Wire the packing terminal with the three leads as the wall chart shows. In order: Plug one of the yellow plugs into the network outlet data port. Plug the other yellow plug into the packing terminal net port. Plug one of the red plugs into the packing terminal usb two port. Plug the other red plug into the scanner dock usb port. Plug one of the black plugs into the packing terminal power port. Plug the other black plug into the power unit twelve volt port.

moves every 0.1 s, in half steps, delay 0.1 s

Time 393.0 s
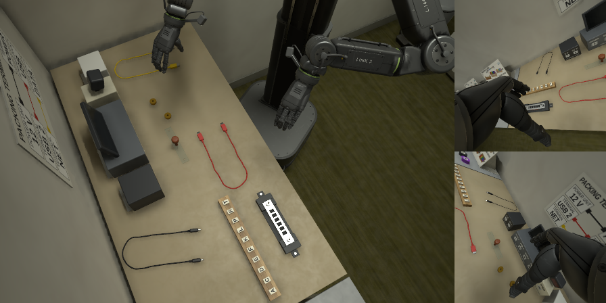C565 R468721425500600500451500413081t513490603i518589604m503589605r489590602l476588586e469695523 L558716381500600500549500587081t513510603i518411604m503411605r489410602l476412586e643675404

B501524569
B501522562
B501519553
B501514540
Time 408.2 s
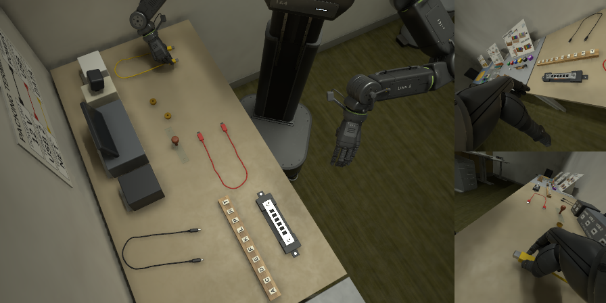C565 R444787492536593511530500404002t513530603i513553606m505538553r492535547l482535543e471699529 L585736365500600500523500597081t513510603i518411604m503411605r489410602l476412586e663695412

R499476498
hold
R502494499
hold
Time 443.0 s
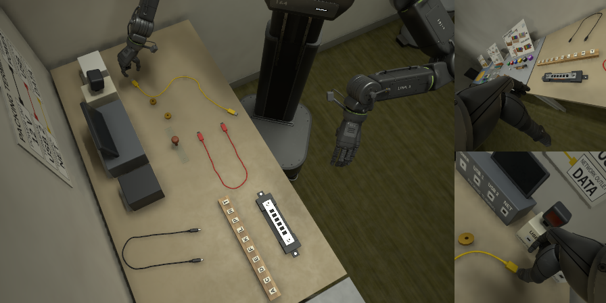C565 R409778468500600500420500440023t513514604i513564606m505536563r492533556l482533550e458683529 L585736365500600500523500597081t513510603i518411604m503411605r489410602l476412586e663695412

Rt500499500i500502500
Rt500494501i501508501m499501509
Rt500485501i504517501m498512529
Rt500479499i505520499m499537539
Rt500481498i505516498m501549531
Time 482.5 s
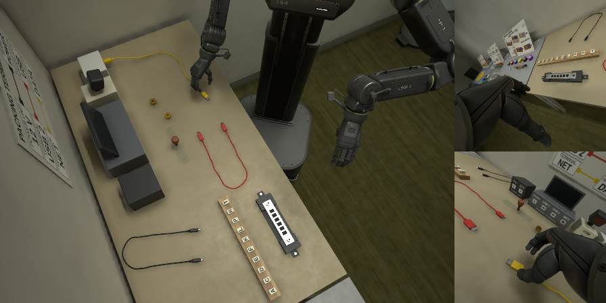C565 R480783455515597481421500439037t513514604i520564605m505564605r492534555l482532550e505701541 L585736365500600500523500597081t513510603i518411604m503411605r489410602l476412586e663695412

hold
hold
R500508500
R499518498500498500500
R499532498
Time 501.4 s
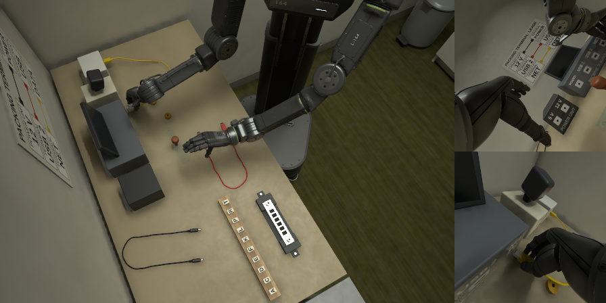C565 R412788434481597486438500579011t513528604i520552605m504551605r491536547l482535543e498730464 L477765376433562459569573499081t513510603i518411604m503410605r489410602l476412586e579710410

hold
L504496502
hold
hold
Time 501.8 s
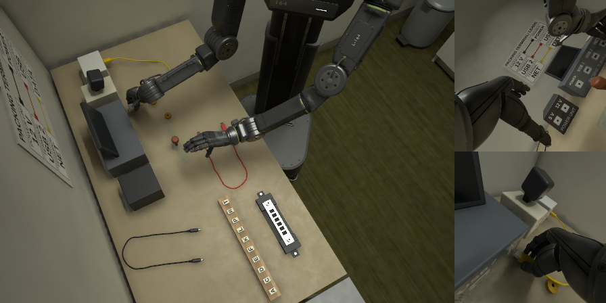C565 R412788434481597486438500579011t513528604i520552605m504551605r491536547l482535543e498730464 L477764376433562459569573499081t513510603i518411604m503410605r489410602l476412586e580710410

hold
R503496501500502500500t501513495 L504498502
R502496499500504500500
R501496497502508499500
R498496497501510497500
R498494497501512497500
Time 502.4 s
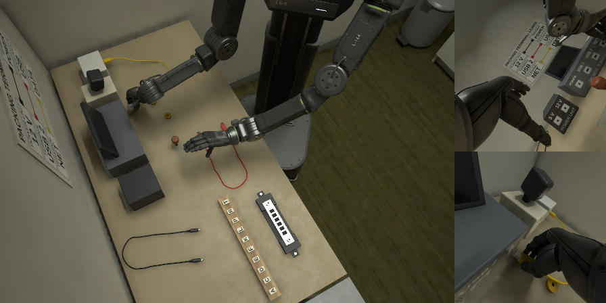C565 R412788434481597486440499580011t512528604i520551605m504551605r491536547l482535543e497730462 L477764376433562459569573499081t513510603i518411604m503410605r489410602l476412586e580710410

R498494497501512497500
R499494498502512499500
R499496498502510499500
R501496497502506499500
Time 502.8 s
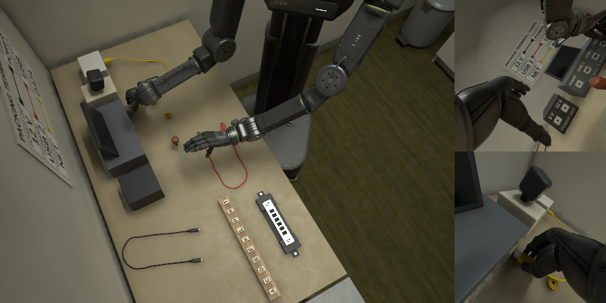C565 R411787433481598488446500584011t512528604i520551605m504551605r491536547l482535543e495729460 L477765376433562459569573499081t513510603i518411604m503410605r489410602l476412586e580710410

hold
R503498501
hold
hold
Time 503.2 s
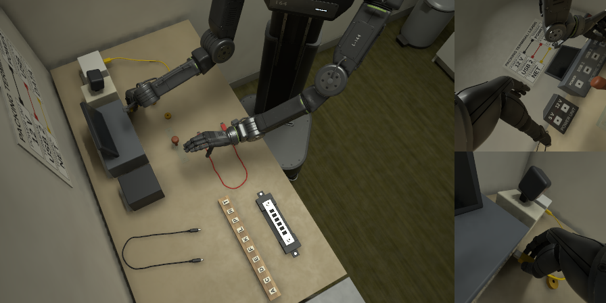C565 R411787433482598489447499585011t512528604i520551605m504551605r491536547l482535543e495729459 L477765377433562459569573499081t513510603i518411604m503410605r489410602l476412586e580710410

R501498502500502500500
hold
R501500502500504500500t503513496i498491497m501494497
R501500502500506500500
R500500500
R500500500
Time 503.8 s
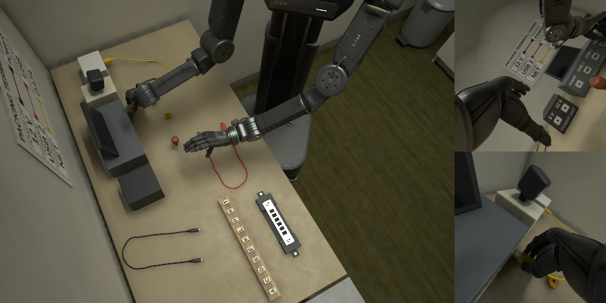C565 R411787433482598490449499586011t513527604i519551605m506550605r491536547l482535543e494728458 L477765376433562459569573499081t513510603i518411604m503410605r489410602l476412586e580710410

hold
R501500502498502501500
R501498502
hold
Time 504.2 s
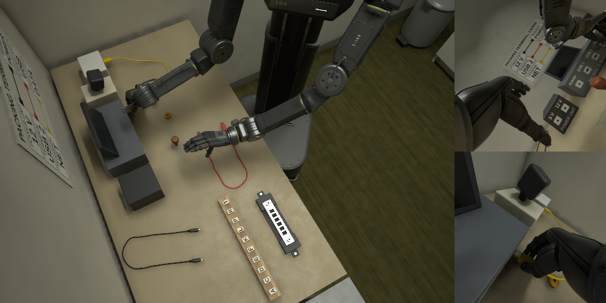C565 R411788433481598490450500587011t513527604i519551605m506550605r491536547l482535543e494728458 L477765377433562459569573499081t513510603i518411604m503410605r489410602l476412586e580710410

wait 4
R504496502
R503496501
hold
R500498500
R500498500
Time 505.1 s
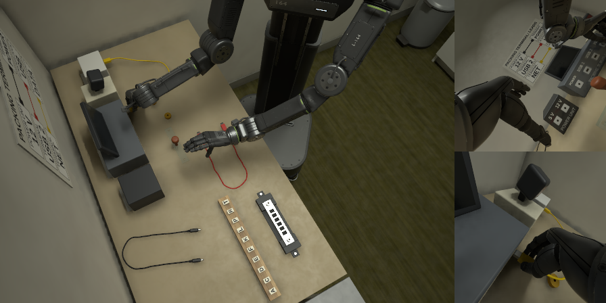C565 R411787433481598489451500587011t513527604i519551605m506550605r491536547l482535543e494728458 L477765377433562459569573499081t513510603i518411604m503410605r489410602l476412586e581710410

hold
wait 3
R500498500
hold
R497498499
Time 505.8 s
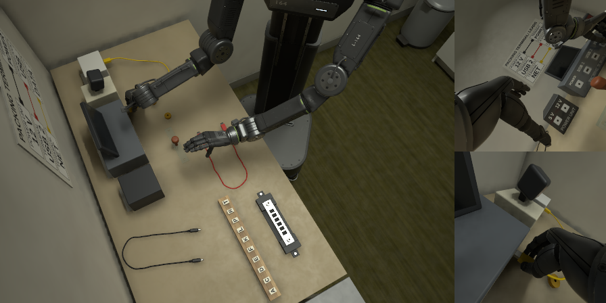C565 R410788433481598490451500587011t513527604i519551605m506550605r491536547l482535543e493728458 L477765377433562459569573499081t513510603i518411604m503410605r489410602l476412586e581710410

R497498499
R496496500t503514496m499495498
hold
R497498499t504515495
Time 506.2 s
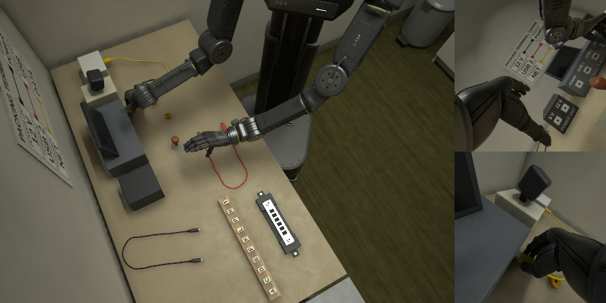C565 R410787433481598490451500587011t512527604i519551605m505550605r491536547l482535543e493728457 L477764377433562459569573499081t513510603i518411604m503410605r489410602l476412586e580710410

R497498499t505518493i499490496m500494497
Rt505520492i499489496m500493497
Rt505521492m500492497
Rt505520492
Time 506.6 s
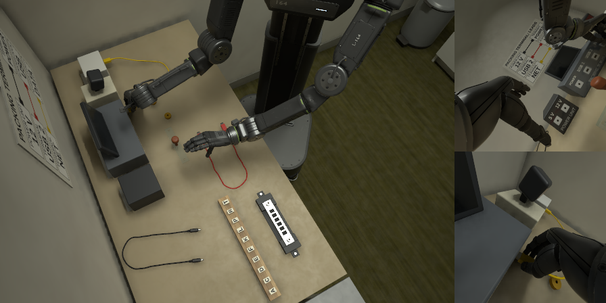C565 R410787433481598490451500587010t512527604i520550605m505551605r491536547l482535543e492727457 L477764377433562459569573499081t513510603i518411604m503410605r489410602l476412586e580710410

Rm499492496
R500498500500500500500
hold
R500498500
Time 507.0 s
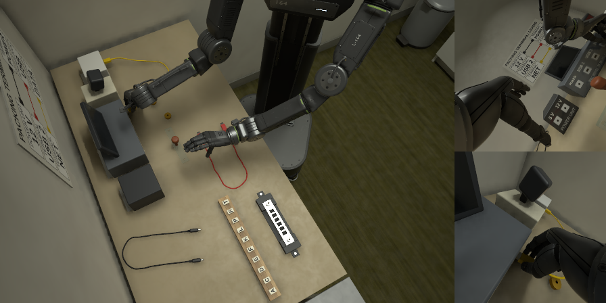C565 R409787433481598490451500587010t512528604i520550605m504551604r491536547l482535543e492727457 L477764377433562459569573499081t513510603i518411604m503410605r489410602l476412586e580710410

R499498498
R496498498
R493498497
R493498497
R493498497t507520492
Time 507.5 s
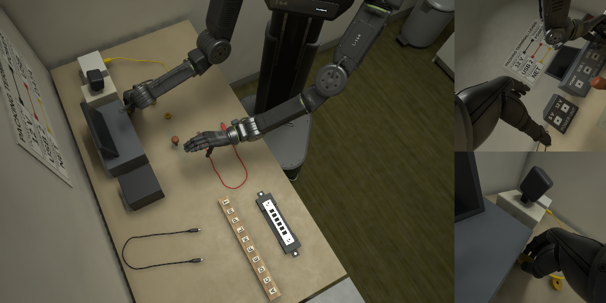C565 R409787432481598490451500587010t511527604i520550605m504551604r491536547l482535543e491727457 L477764377433562459569573499081t513510603i518411604m503410605r489410602l476412586e580710410

R492498495
R490500495 L501498502
R490500495
R490500495
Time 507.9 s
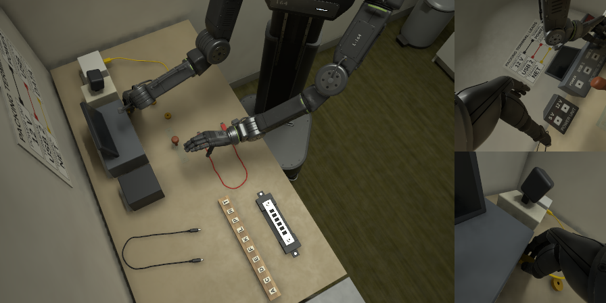C565 R408787432482598490451500587010t511527604i520550605m504550604r491536547l482535543e490727456 L478764377433562459568573499081t513510603i518411604m503410605r489410602l476412586e580710410

R490498495
R488498496
hold
hold
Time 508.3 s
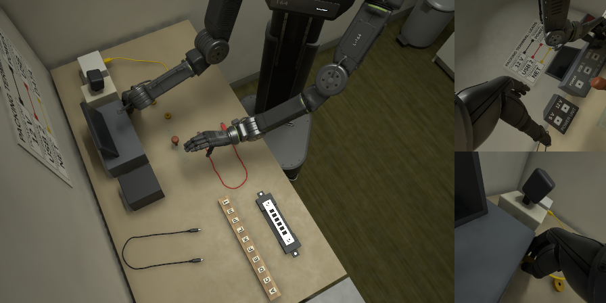C565 R407787432482598490451500587010t511527604i520550605m504550604r491536547l482535543e489726456 L478764377433562459568573499081t513510603i518411604m503410605r489410602l476412586e580710410

R493498497t509521492i498489496
hold
hold
hold
R495500496500502500500m500493497
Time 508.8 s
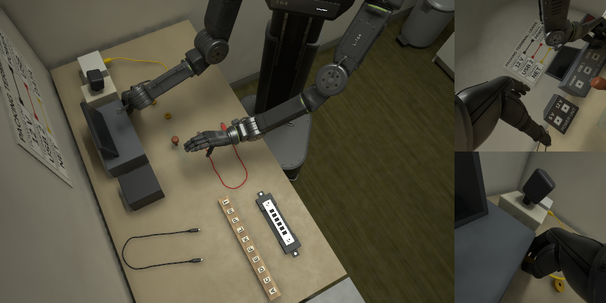C565 R407787431482598490451500587010t511527604i519550605m504550604r491536547l482535543e489726456 L478764377433562459568573499081t513510603i518411604m503410605r489410602l476412586e580710410

R494500494500504500500
R495500491
R495500491498504501500
hold
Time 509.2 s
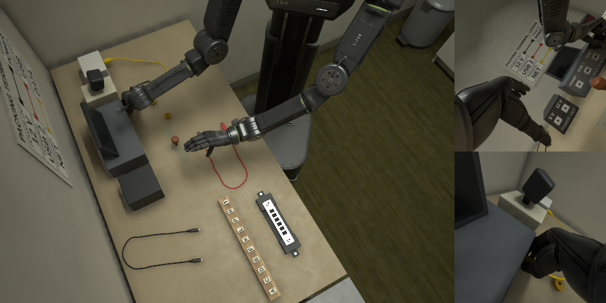C565 R407787431482598491453500588010t512527604i519550605m504550604r491536547l482535543e488726455 L478764377433562459568573499081t513510603i518411604m503410605r489410602l476412586e580710410

R492500495
R492500495
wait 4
R496500498
R499500498
R500500500
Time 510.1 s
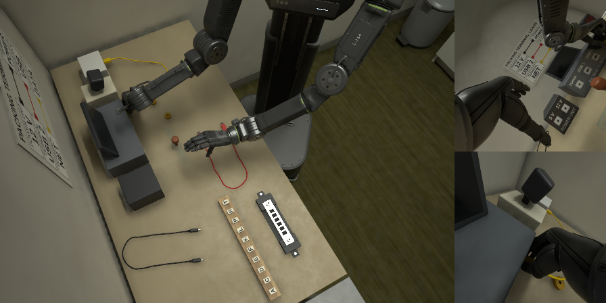C565 R407787431481598490453500588010t512527604i519550605m504550604r491536547l482535543e489726455 L478764377433562459568573499081t513510603i518411604m503410605r489410602l476412586e580710410

R503502501t509521492i498488495m501494498
R505502501
R508500502
R509500504
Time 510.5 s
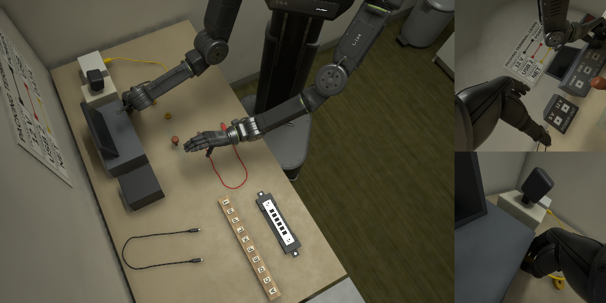C565 R408787431481598490453500588010t514528604i519551605m505551605r491536547l482535543e490726455 L477764377433562459569573499081t513510603i518411604m503410605r489410602l476412586e580710410

hold
hold
R507500503
hold
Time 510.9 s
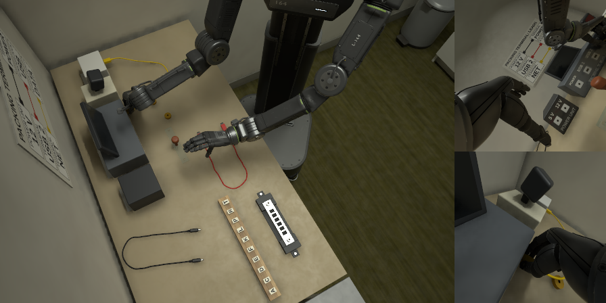C565 R408788431481598490453500588010t515528604i519551605m506551605r491536547l482535543e491727456 L477764376433562459569573499081t513510603i518411604m503410605r489410602l476412586e580710410

Rt504520492m499493497
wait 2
Rt502510497i499493498m500496499
Rt501500500i500499500m501500500
Rt500499500i500501500m500501500
Rt500499500i500502500m500502500
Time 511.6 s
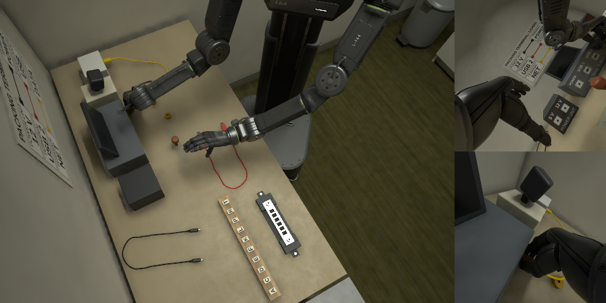C565 R409788432481598490453500588013t516526605i520552606m506551605r491536547l482535543e491727456 L477764377433562459569573499081t513510603i518411604m503410605r489410602l476412586e581710410

Rt500499500i500502500m500502500
Rt500498500i500503500m500503500
Rt499491500i500508500m500508500r500500501l500500501
Rt498489500i500510500m500510500r500498505l500498505
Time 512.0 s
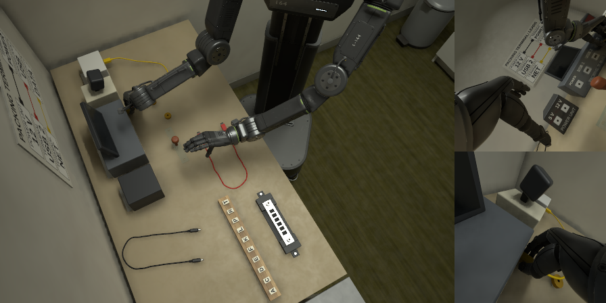C565 R409788432481598490453500588025t515520605i520558606m506558605r491536548l482535544e491727456 L477764377433562459569573499081t513510603i518411604m503410605r489410602l476412586e581710410

Rt498492500r500499504l500499503
Rt498496500m499505500
Rr501499503l500500501
hold
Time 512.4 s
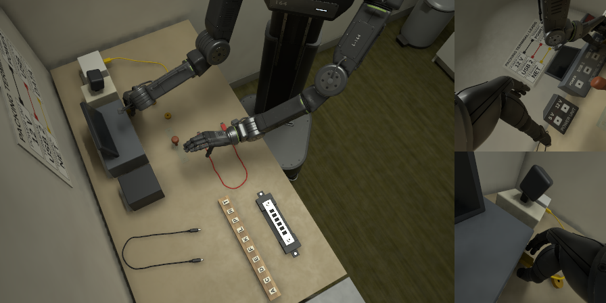C565 R409788432481598490453500588037t513514605i520564606m505564605r492534553l482533547e491727456 L477764377433562459569573499081t513510603i518411604m503410605r489410602l476412586e581710410

Rr500499503
Rr500500502l501499503
hold
hold
R504490502
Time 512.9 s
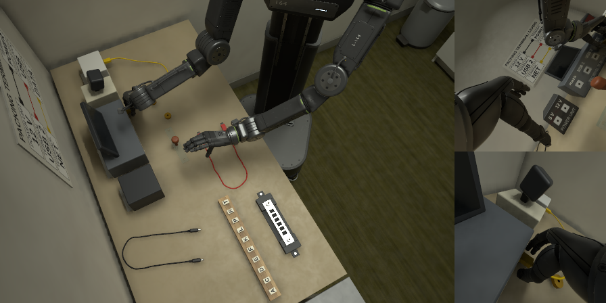C565 R409788432481598490453500588037t513514605i520564606m505564605r492534555l482532550e491727456 L477764377433562459569573499081t513510603i518411604m503410605r489410602l476412586e580710410

R507480503500498500500
R513466506500496500500e523506500
R517458509500494500500e536506494
R520456514500492500500e544506492
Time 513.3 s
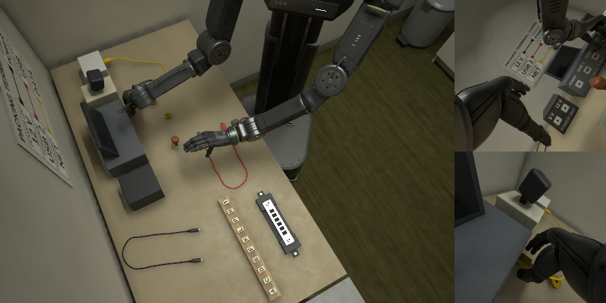C565 R410785432482598490452500588037t513514605i520564606m505564605r492534555l482532550e494727456 L477764377433562459569573499081t513510603i518411604m503410605r489410602l476412586e580710410

R524458516500488500500
R526462519502480499500e540514527
R528466523503472498500e532518553
R528472527503462498500
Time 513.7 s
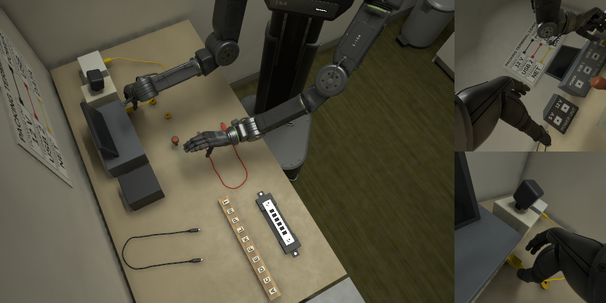C565 R413779434483598488445500584037t513514605i520564606m505564605r492534555l482532550e501729459 L477764376433562459569573499081t513510603i518411604m503410605r489410602l476412586e580710410

R529476529503456498500e526518582
R530480531502450496500
R531482533504448495500
R530484531502448496500e515506598
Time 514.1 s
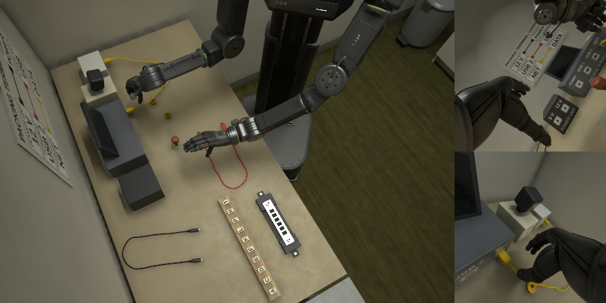C565 R417775438487598487427500569037t513514605i520564606m505564605r492534555l482532550e505732472 L477764377433562459569573499081t513510603i518411604m503410605r489410602l476412586e580710410

R529488532503450498500e504502607
R528492530503452498500
R529494529502454499500
R528496527502454499500
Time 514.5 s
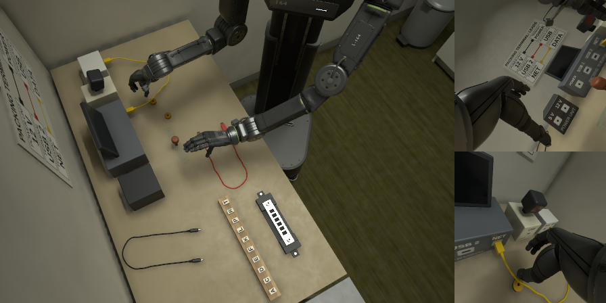C565 R421773443492599486412499547037t513514605i520564606m505564605r492534555l482532550e507732487 L477764377433562459569573499081t513510603i518411604m503410605r489410602l476412586e580710410

R528496527502454499500
R525496527502456499500
R525498529500456500500e508482572
R522498529500456500500
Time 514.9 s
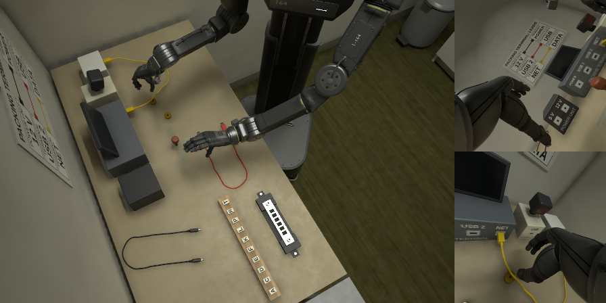C565 R426773447496599486403499524037t513514605i520564606m505564605r492534555l482532550e508730499 L477764377433562459569573499081t513510603i518411604m503410605r489410602l476412586e580710410

R522496529500456500500
R524496528500456500500
R525496527500456500500
R524496525502456499500
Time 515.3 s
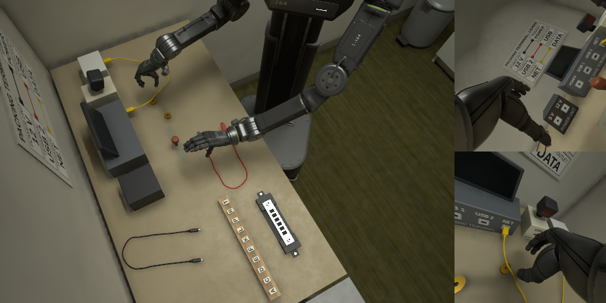C565 R430773452500599486400499498037t513514605i520564606m505564605r492534555l482532550e508726511 L477764377433562459569573499081t513510603i518411604m503410605r489410602l476412586e580710410

R522496524502456499500
R523496526500456500500
R523496526500456500500
R523496526500456500500
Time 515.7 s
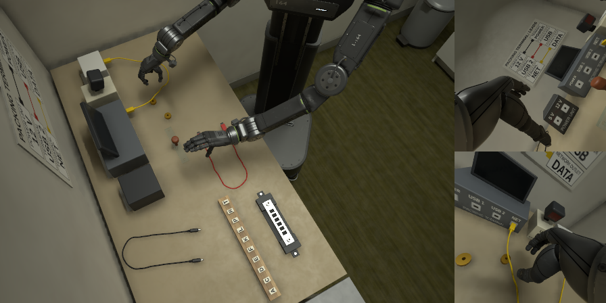C565 R432773455502599487403499477037t513514605i520564606m505564605r492534555l482532550e505719522 L477764377433562459569573499081t513510603i518411604m503410605r489410602l476412586e580710410

R522498524500456500500
R522498524500456500500
R522498524500456500500
R523496526500456500500
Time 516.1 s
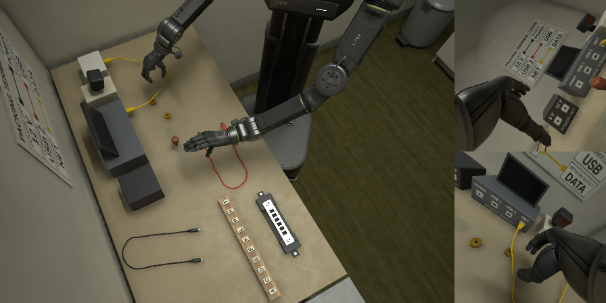C565 R436772459505599489411499455037t513514605i520564606m505564605r492534555l482532550e499710532 L477764377433562459569573499081t513510603i518411604m503410605r489410602l476412586e580710410

R524496528500456500500
R525498527499456498500
R524498525500456500500
R523500523500458500500
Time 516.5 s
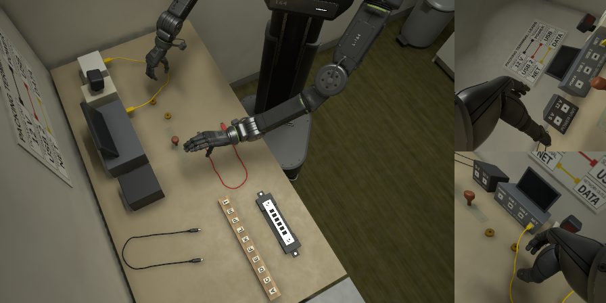C565 R439772462508599490424499435037t513514605i520564606m505564605r492534555l482532550e491698540 L477764377433562459569573499081t513510603i518411604m503410605r489410602l476412586e580710410

R525500522500458500500e428420520
R525500522500456500500e443434514
R527500521499456498500e467458508
R524500521499456498500e491480505
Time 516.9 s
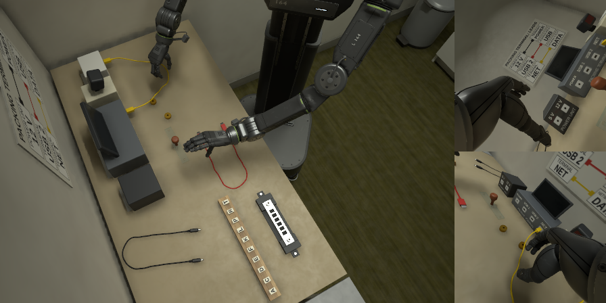C565 R443772466509599492441499419037t513514605i520564606m505564605r492534555l482532550e482688543 L477764377433562459569573499081t513510603i518411604m503410605r489410602l476412586e580710410

R524498521500456500500e503494505 Le500504504
R524498521500456500500e508498505
R526498519500456500500e507500503
R525498518500456500500e504502502
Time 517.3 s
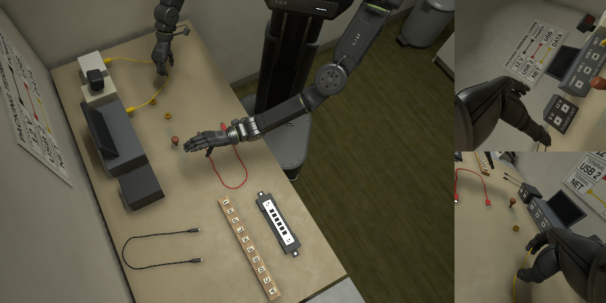C565 R446773469511599495462500408037t513514605i520564606m505564605r492534555l482532550e483687544 L477764377433562459569573499081t513510603i518411604m503410605r489410602l476412586e580710410

R524496516498456501500e509508499
R525498518497454499500e515516498
R525500518499454498500e521524497
R526502519500454500500e522528494
